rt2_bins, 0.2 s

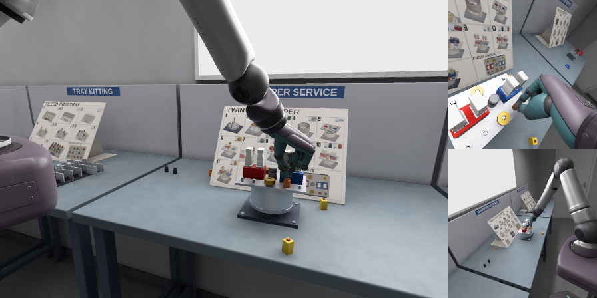R 551 -245 129, 13 12 -98, 71 -70 1, 0, tips 15 41 124, 17 50 125, 6 44 68, -10 40 60, -21 40 54. Base. Camera 38 -441 311, 78 59 -23, 60 -80 1

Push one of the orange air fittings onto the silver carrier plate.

0 129 128 135 128 128 128 255 128 125 130 128 132 130 128 128 128 128 128 128 128 128 127 128 128 128
